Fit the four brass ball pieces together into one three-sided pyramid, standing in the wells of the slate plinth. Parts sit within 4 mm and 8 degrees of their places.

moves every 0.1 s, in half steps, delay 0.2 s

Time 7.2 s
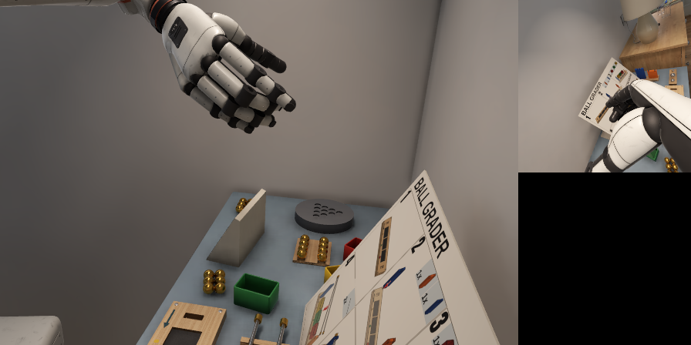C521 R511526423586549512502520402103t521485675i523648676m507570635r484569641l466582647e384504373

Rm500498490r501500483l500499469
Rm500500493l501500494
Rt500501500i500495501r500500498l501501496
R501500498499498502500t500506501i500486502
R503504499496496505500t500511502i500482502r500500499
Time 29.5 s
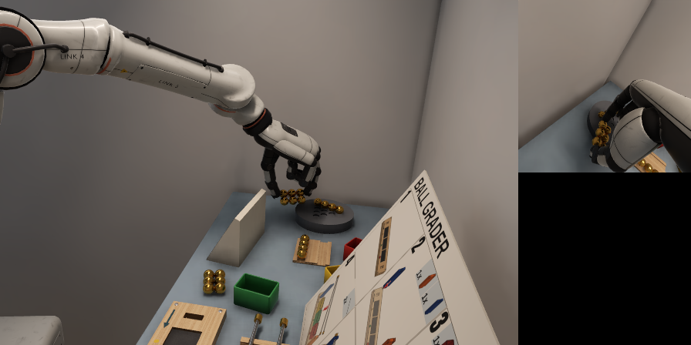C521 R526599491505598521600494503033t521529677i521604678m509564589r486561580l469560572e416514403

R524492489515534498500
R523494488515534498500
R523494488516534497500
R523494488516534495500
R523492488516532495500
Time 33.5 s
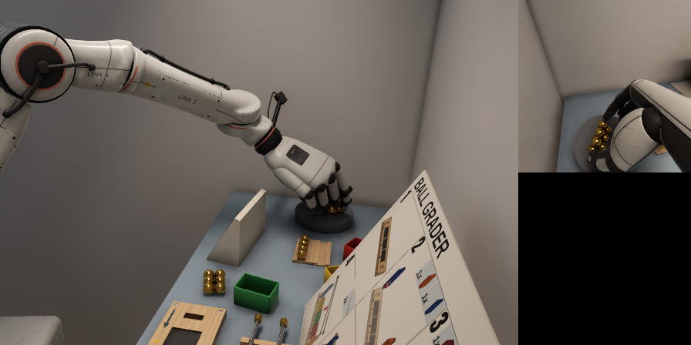C521 R544602488536583542576500435043t521522677i521611678m509561602r486557590l470555580e422520410

Rr500500503l500500502
hold
Rr500499501l501500501
R499492497
R499484497t500504500i500497500
R501466498t500506500i500495500
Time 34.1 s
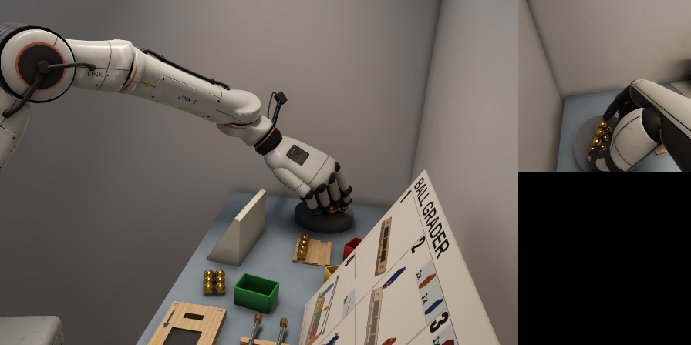C521 R545601488536583542576500435043t521522677i521611678m509562605r486557594l470556585e422519410

R501450498
R501436498t500505500i500495500
R497428495499498502500t500501500i500499500
R486432483495496503500t500506499i501494499m500500499r500500499l500500499
R478438470491492503500t500502500i500498500m499500500r500501500l500499500
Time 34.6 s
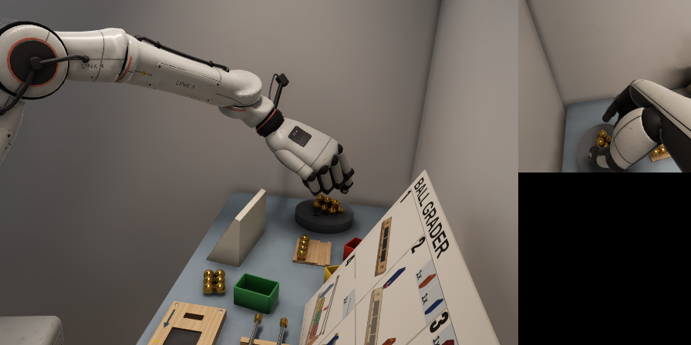C521 R544586487535584542577500436033t521529677i521605678m509562605r486557594l470556585e420517408

R464450453484486505500t500505499i500495499r500500499l500500499
R454466439479482506500t501512498i501488498m500500496r500501496l500501497
R448476433477480507500t500501500i500499500m500500501r500500501l501500500
R448482433476480509500t500495501i500504501r500500502
R446486433476480509500l500500502
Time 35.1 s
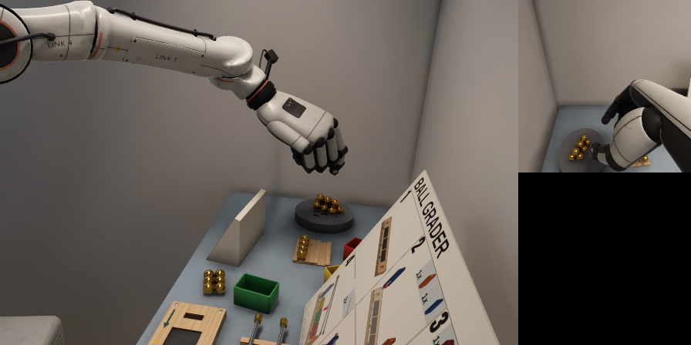C521 R535577474527590533584494447018t522539675i522596677m509562602r486557591l470556583e411510398

R444490432479480508500l500500501
R441492433479480508500i499500500
R443494434478480510500
R443496434478480510500
R441498433478478510500
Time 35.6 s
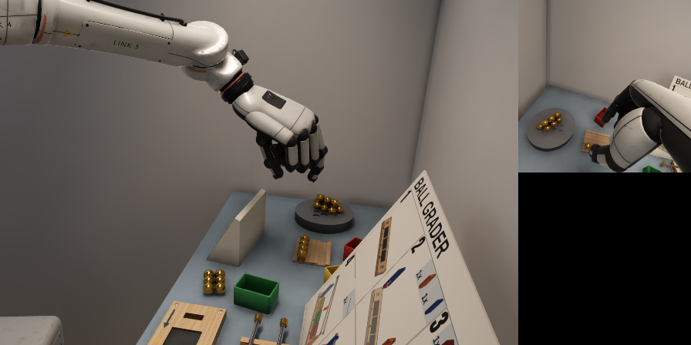C521 R518575454515598516594491467030t522531677i521602678m509562605r486557594l470555585e398505385

R441500435479478508500
R442504438481480509500
R442512438480480510500
R441522440480480510500
R441544440481480509500
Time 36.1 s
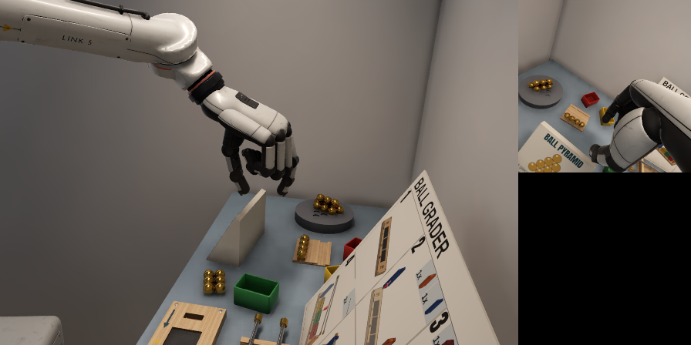C521 R503576437508600501599493486030t522531677i521602678m509562605r486557594l470555585e383504373

R443562440481478509500
R446576445482480509500
R454578454486484506500
R466572468490490505500
R481554486495494503500
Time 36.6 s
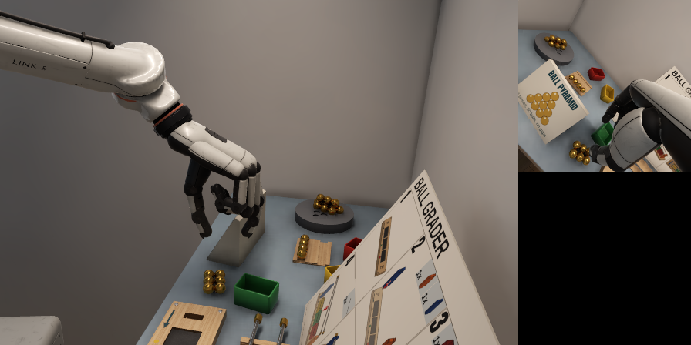C521 R488595421503599485600498507030t522531677i521602678m509562606r486557594l470555585e372505366

R491536495
R497520497499500502500
R498506499
hold
hold
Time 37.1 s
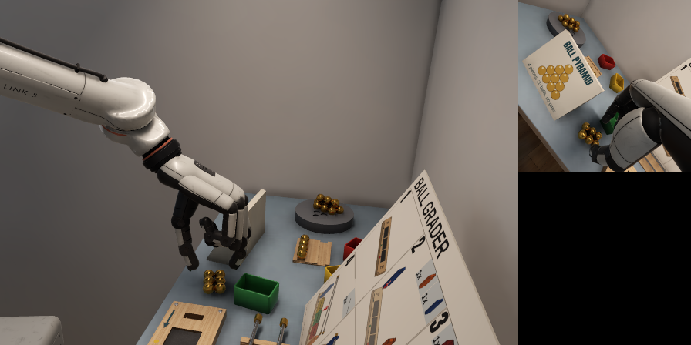C521 R486603420502599483600500508030t522531677i521602678m509562606r486557594l470555585e373505366

hold
R501500498
R501502498
R501512498
R501522498
R503532499503500499500
R503536499
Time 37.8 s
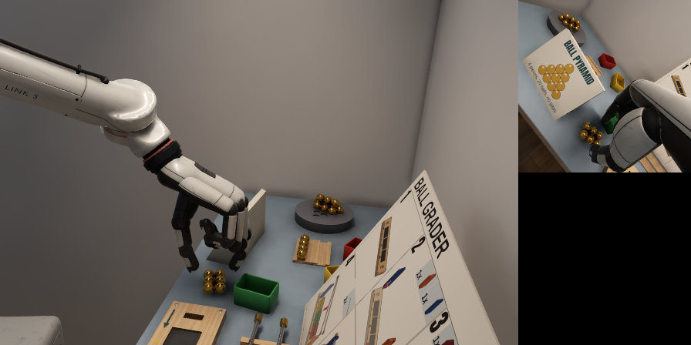C521 R486605420501599483600500508030t522531677i521602678m509562606r486557594l470555585e374505367

R501528498
R501516498
hold
hold
hold
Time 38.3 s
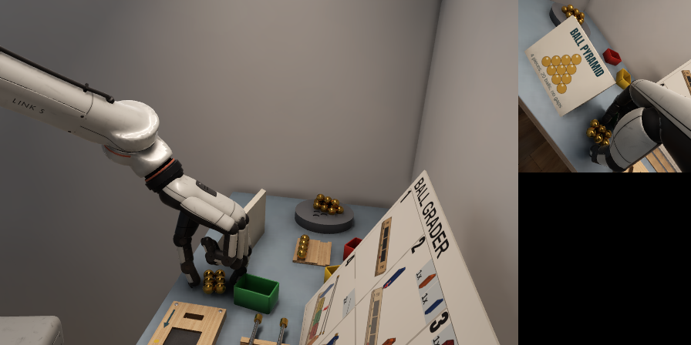C521 R487611420502599484600499508030t521530677i521602678m509562605r486557594l470555585e376504368

Rt500505500i500496500
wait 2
Rt500505500i500496500
Ri500496500
Rt501505500i500496500
Rt501500500i500495500
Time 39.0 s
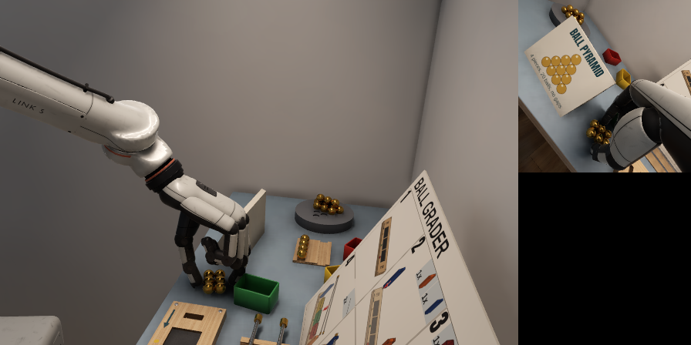C521 R487611420502599484600499508023t521535677i522598678m509562605r486557594l470555585e376504368

Ri500495500
Ri500495500
Ri500494500
Ri500494500
Ri500493500
Rt500502500i500496499
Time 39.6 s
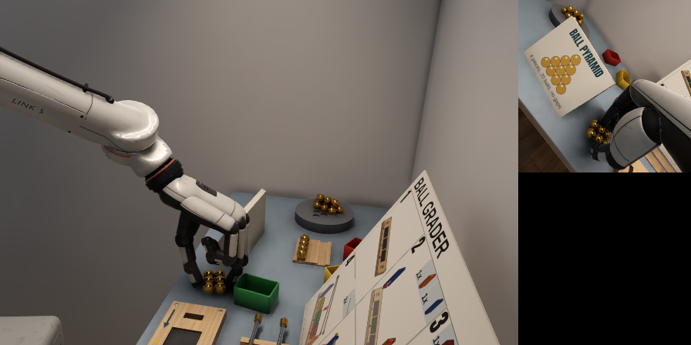C521 R487611420503599485600499508022t521534677i521593679m509562605r486557594l470555585e376504368

Rt500510498i501490497m500500498r500500498l500500498
Rt501517496i502484495m500499495r500500496l501500496
Rt502521495i503480494r500500496
Rm500500495r500500496l501501496
Rt502520495i503480494m500500495r500500496l501501496
Rr500500496
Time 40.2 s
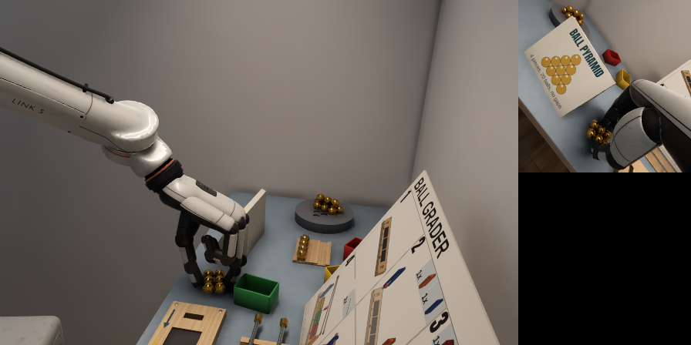C521 R487611420502599484600499508018t521536677i521591678m509561600r486557589l470556581e376504368

Rm500500496r500501496l500501497
Rm500500496r499501496l500501497
R499500497
R501494498m500500496r499501496l500501497
R503474499498502499500
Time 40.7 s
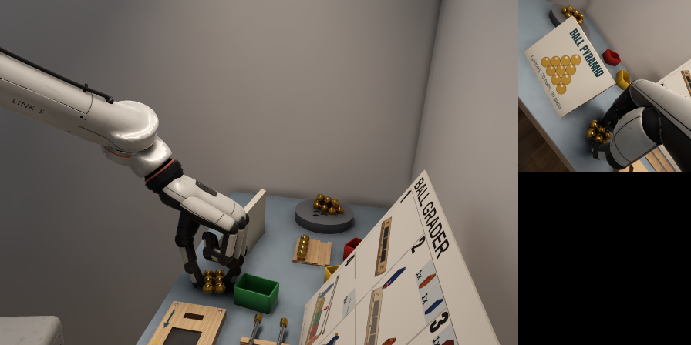C521 R487611420502599484600499508018t521536677i521591678m509562594r486558584l470557576e376504368

R506448500m500501497r500502498l500501498
R506428500
R504422499m500502498r500502499l500501499
R508418502501504498500
R513420511506508495500
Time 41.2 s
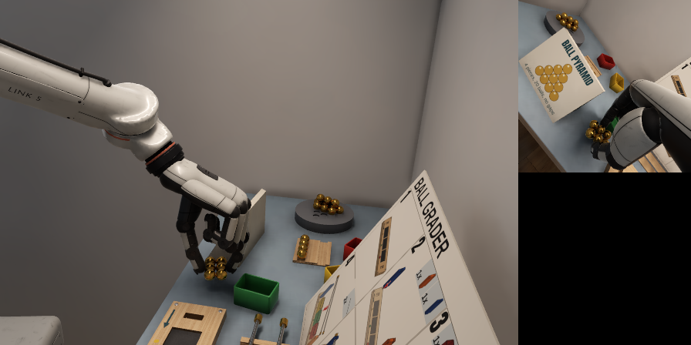C521 R488597420503599484600498507019t521536677i521591678m509563589r486560580l469559573e372505366

R527430521511512493500
R542444532516518490500
R553462540520524490500
R558482543521526486500
R559494546522524484500
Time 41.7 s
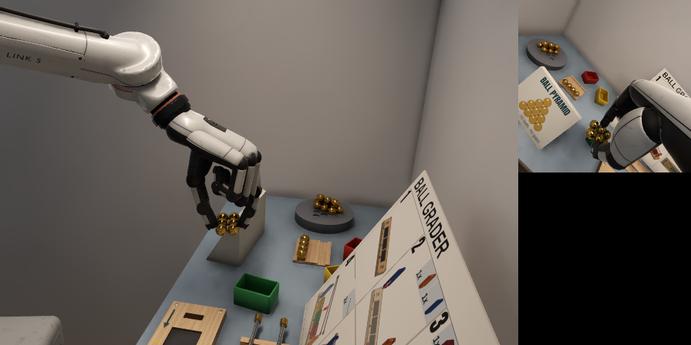C521 R495582426508599493600492495019t521536677i521591678m509564589r486560580l469560572e376504368

R558496548524522484500
R558496550526522483500
R557498552526522483500
R554498555526520483500
R553498557528518484500
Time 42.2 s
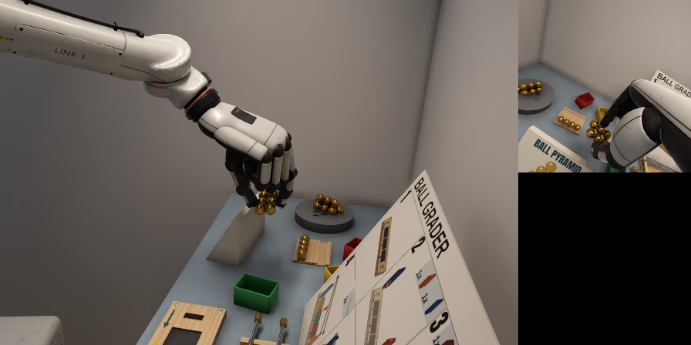C521 R514580442522597513593484468020t521536677i521591678m509564589r486560580l469560572e388504377

R550500555530516484500
R547502557532516485500
R546504561534516486500
R543506562533514487500
R542512561533514489500
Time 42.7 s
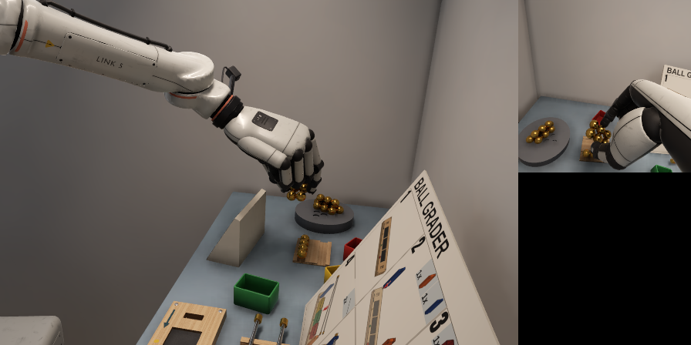C521 R528580460537586535584485449020t521536677i521591678m509564589r486560580l469560572e399505386

R538520560533514489500
R535540561535512490500
R529564560532510491500
R520568544526506496500
R509550526518502497500
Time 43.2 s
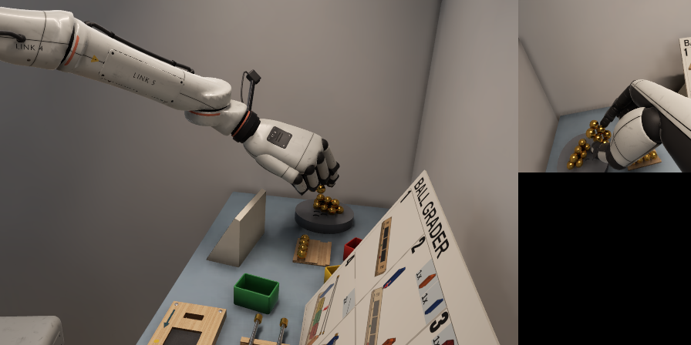C521 R539587476547572551577495437019t521536677i521591678m509564589r486560580l469560572e411510398

R501522509509502499500
R497508501
hold
hold
hold
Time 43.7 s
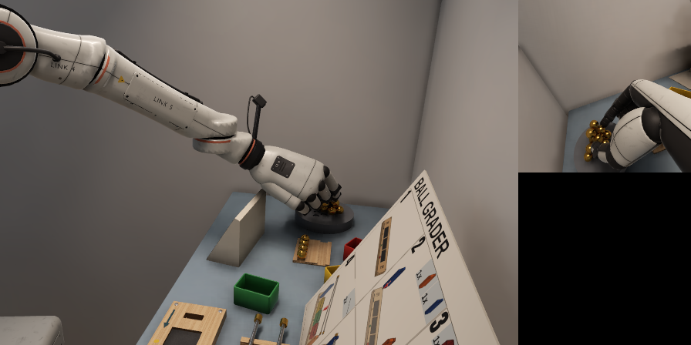C521 R541597482549565558575501434019t521536677i521591678m509564589r486560580l469560572e414513401

R496506499501500498500
R496514501
R496518501501500498500
R497512501
R498512499
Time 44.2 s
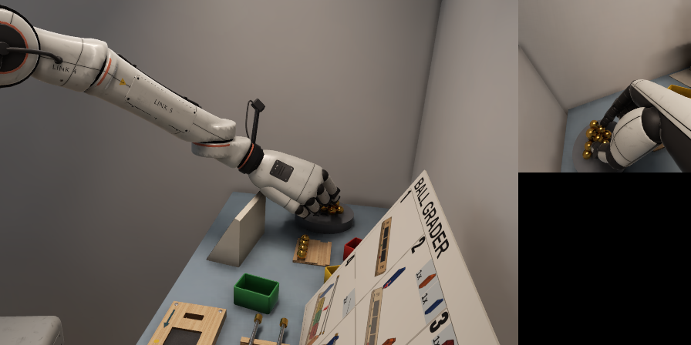C521 R541599482550565558575500434019t521536677i521591678m509564589r486560580l469560572e415513402

R500508500
R500506500
hold
R498498499
hold
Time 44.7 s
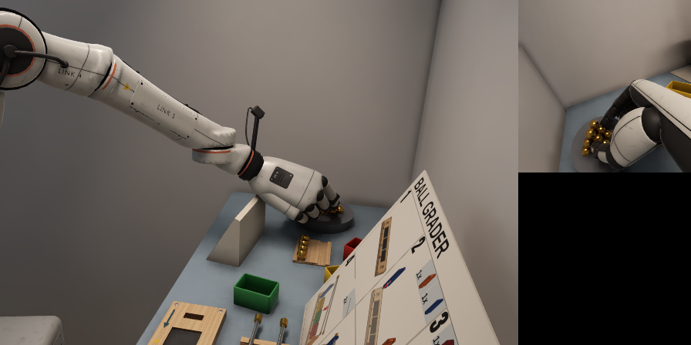C521 R541602483550565558575500434019t521536676i521591678m509564589r486560580l469560572e416514404

hold
R499498497t502518496i503484496r499501499
Rt500504501i500502502m500500503r500501500
Rt500482503i499529503r500499502l501499502
Rt499461501i499542500m500500508r500498505l502497504
Rt500453498i499537498m500499508r500498507l501498506
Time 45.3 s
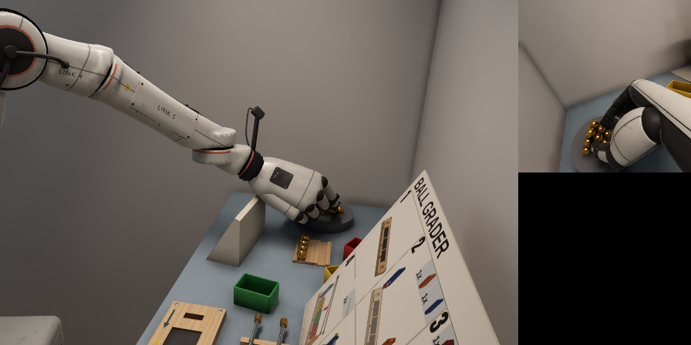C521 R541602483550564558575500434037t521527679i521609682m509564591r486560581l469559573e416514404

Rt501469497i501526496m499500509r500499506l501498509
Rt501485497i501515497m499500508
Rt500494498i501511497m500499506r500500503l500499506
Rr500500503l500500502
Rr500500503l500500501
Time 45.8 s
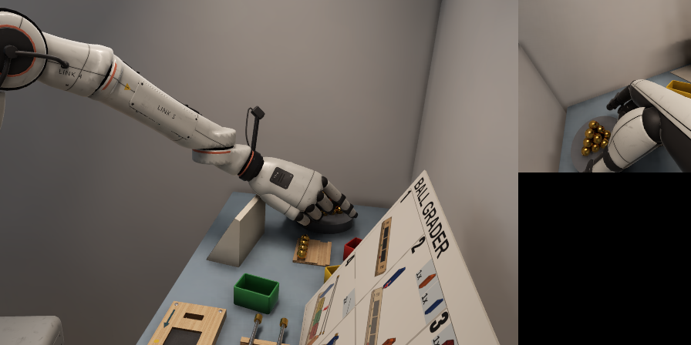C521 R541602483550564558575500434097t521486676i521646677m509562605r486558589l469556584e416514404

Rt500499500r500500503
hold
Rr500499502
R499492497t500511502i500496501
R499482497t500512502i500490501
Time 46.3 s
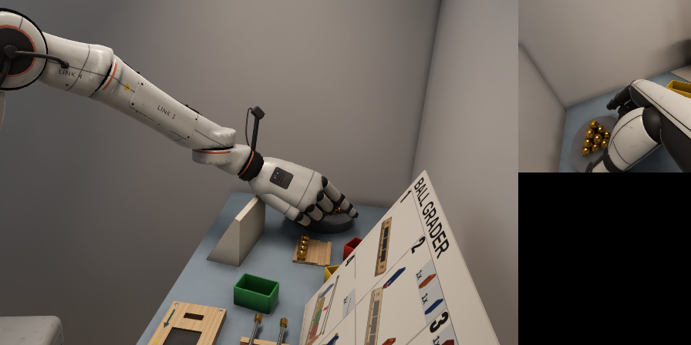C521 R541602483550565558575500434098t521484675i521644678m509562605r486558593l469556584e416514404

R499468497t500512501i500491500
R499456496498498499500t500510500i500493499
R498460487493498502500t500509500i500493499
R498482472484496505500t500510500i500490500
R500502460476492509500t500510500i500489500
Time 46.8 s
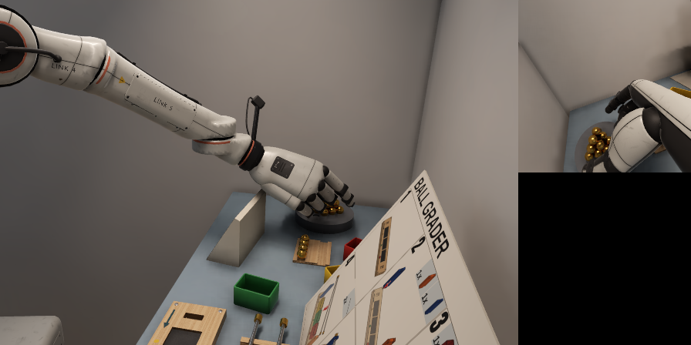C521 R541595482549566557576499435072t521503677i522630678m509562605r486557594l469556584e414512401

R498510453471490512500t500509500i500489500
R494508452471490512500t500509500i500489498
R490508453471488514500t500508499i500489490
R487510454472486514500t500509495i501488482
R486510458474484515500t500509490i502489482
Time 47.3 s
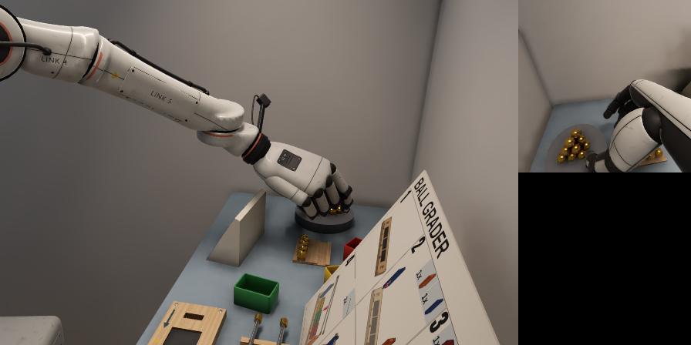C521 R540598469537583541582491443048t521517677i522610675m509562605r486557594l469556584e413511397

R483510459474482515500t501509483i502490489
R481506460476480516500i502491496
R478506462476478516500t500504490i500497499
R479504466478478516500t501508494i500497500
R478512470480476517500t501506499i500499500
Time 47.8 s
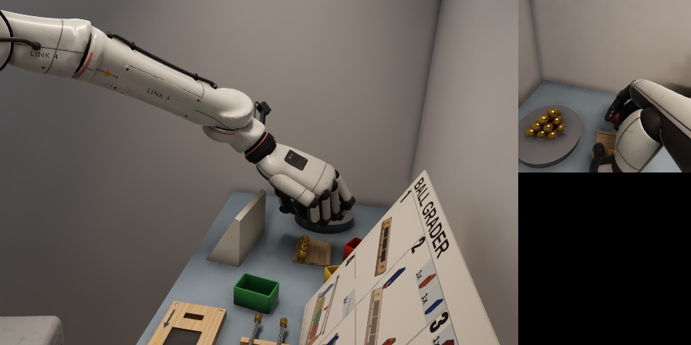C521 R534602457517596524593492463026t522531657i524595657m509562605r486557594l469556584e411509393

R478526470483476515500t500501502i501496499m500500499r500500499l501500499
R481532475488478513500t500497499i500499500m500500501r500500501l501500500
R486518483491486508500t501501497i500499500r500500501
R492504491494494505500t501502497
R495498496t501505499
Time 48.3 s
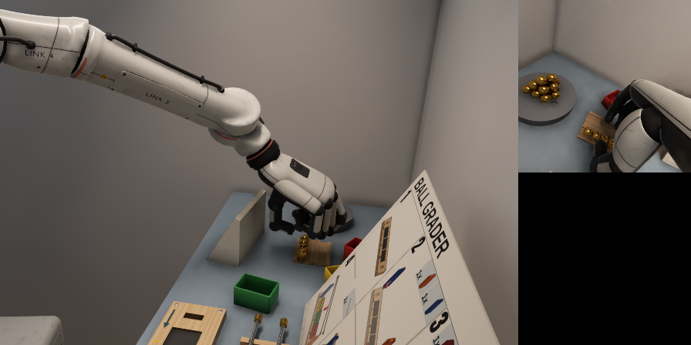C521 R529608450504599513598499480021t524535655i524593656m509562606r486557594l470556584e411509391

Ri500498499m500500499r500500499
Rt501507499i501494498m500500496r500500496l500500497
Rt500503500i500501500m499500500r499500500l500500501
R498502499t500502500i500499500m499500500r499500500l500499500
R498514499i499503501m500500502r500500502l500500502
